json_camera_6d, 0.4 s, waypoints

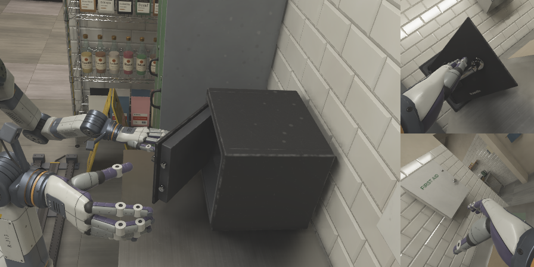R -105 91 664, 92 -15 36, 38 55 -74, 96, tips 15 -12 123, 21 106 124, 4 106 125, -13 107 122, -28 104 102. L -146 81 1321, 58 74 35, -79 39 48, 31, tips 56 -104 74, 27 -145 96, 3 -154 101, -18 -145 97, -39 -121 88. Base. Camera 963, 11 -81 -58
{"right": {"position": [-0.105, 0.091, 0.664], "rotation": [0.087, -0.822, -0.562, 0.379, 0.549, -0.745], "gripper": 0.096, "thumb": [0.015, -0.012, 0.123], "index": [0.021, 0.106, 0.124], "middle": [0.004, 0.106, 0.125], "ring": [-0.013, 0.107, 0.122], "little": [-0.028, 0.104, 0.102]}, "left": {"position": [-0.146, 0.081, 1.321], "rotation": [-0.214, 0.553, -0.805, -0.789, 0.388, 0.476], "gripper": 0.031, "thumb": [0.056, -0.104, 0.074], "index": [0.027, -0.145, 0.096], "middle": [0.003, -0.154, 0.101], "ring": [-0.018, -0.145, 0.097], "little": [-0.039, -0.121, 0.088]}, "base": [0.000, 0.000, 0.000]}

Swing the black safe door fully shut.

{"right": {"position": [-0.104, 0.091, 0.665], "rotation": [0.087, -0.822, -0.562, 0.380, 0.549, -0.744], "gripper": 0.096, "thumb": [0.015, -0.012, 0.123], "index": [0.021, 0.106, 0.124], "middle": [0.004, 0.106, 0.125], "ring": [-0.013, 0.107, 0.122], "little": [-0.028, 0.104, 0.102]}, "left": {"position": [-0.088, 0.112, 1.306], "rotation": [-0.031, 0.585, -0.811, -0.812, 0.458, 0.362], "gripper": 0.030, "thumb": [0.055, -0.104, 0.075], "index": [0.027, -0.146, 0.095], "middle": [0.006, -0.153, 0.103], "ring": [-0.018, -0.145, 0.097], "little": [-0.040, -0.123, 0.085]}, "base": [0.000, 0.001, 0.000]}
